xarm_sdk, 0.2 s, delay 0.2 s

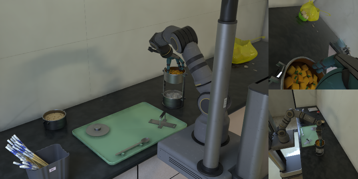R 485 -233 197, -5 -6 -100, -13 -99 7, 78, tips 14 -1 106, 20 88 105, 6 89 105. Base. Camera -565 920 819, 69 -58 -43, -64 -76 -1
arm.set_servo_cartesian([485.1, -232.9, 197.1, 176.1, 2.2, -7.5])
arm.set_gripper_position(819)
arm.move_thumb(13.7, -1.5, 105.8)
arm.move_index(19.8, 88.5, 104.5)
arm.move_middle(5.9, 89.1, 105.1)
base.move(0.0, 0.0, 0.0)

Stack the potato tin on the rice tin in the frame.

arm.set_servo_cartesian([484.4, -232.4, 132.0, 176.0, 2.2, -7.5])
arm.set_gripper_position(850)
arm.move_thumb(15.8, -37.8, 86.3)
arm.move_index(23.5, 106.3, 94.6)
arm.move_middle(0.9, 116.1, 94.2)
base.move(0.0, 0.1, 0.0)
